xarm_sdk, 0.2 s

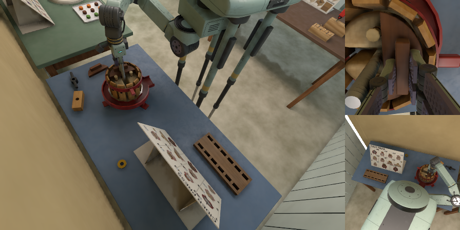R 550 -48 201, 0 0 -100, 0 -100 0, 15. Base. Camera 695 585 840, -33 -39 -86, -87 48 12
arm.set_servo_cartesian([549.8, -48.3, 200.5, 179.8, -0.2, 0.0])
arm.set_gripper_position(108)
base.move(0.0, 0.0, 0.0)

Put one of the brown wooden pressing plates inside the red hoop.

arm.set_servo_cartesian([549.8, -48.3, 191.5, 179.8, -0.3, 0.1])
arm.set_gripper_position(0)
